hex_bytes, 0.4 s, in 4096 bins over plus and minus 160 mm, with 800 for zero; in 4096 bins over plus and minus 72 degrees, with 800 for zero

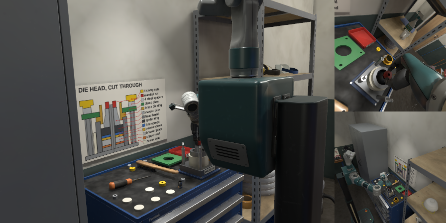R 131 345 1222, -2 100 0, 53 1 85, 10, tips 15 29 124, 17 64 125, 7 45 63, -10 43 55, -22 42 50. Base. Camera 496, -1 16 99, 100 4 0

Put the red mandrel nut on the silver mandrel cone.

8008027F87F580ACDAFFF7F678C8297F186682D800800800800800800800800800800800800
